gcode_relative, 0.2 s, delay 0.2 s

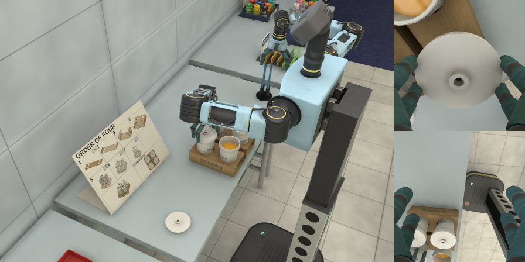R 317 -399 336, 0 0 -100, -98 -19 0, 104, tips 18 -60 131, 19 60 131, -19 60 131, -19 -60 131. L 441 26 151, 0 0 -100, 42 91 0, 87, tips 19 51 131, 19 -53 131, -19 -53 132, -19 52 131. Base. Camera -219 1170 1325, 39 -64 -66, -85 -53 0

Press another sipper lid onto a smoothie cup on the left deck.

T1 G91 G1 X0.4 Y-0.1 Z-0.1 A0.0 B0.0 C0.0 S104.3
T2 G91 G1 X0.3 Y-0.1 Z-0.1 A0.0 B0.0 C0.0 S105.7
T2 M100 (thumb) -0.4 7.7 -0.1
T2 M100 (index) 0.0 -6.2 -0.3
T2 M100 (middle) 0.0 -7.2 -0.2
T2 M100 (ring) 0.0 6.8 -0.2
